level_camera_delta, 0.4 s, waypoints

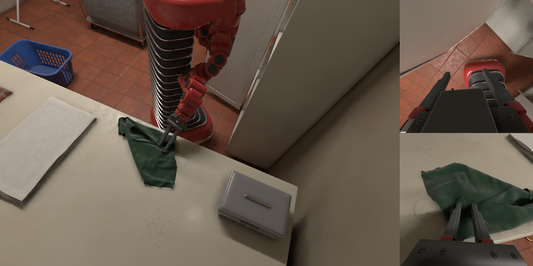R -60 833 443, -45 66 -60, -80 0 60, 24. L 335 1053 1437, 0 100 0, 38 0 -92, 80. Camera 1750, 10 84 53, 99 -12 0

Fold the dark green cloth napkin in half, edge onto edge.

R500501500500500500488 L500500500
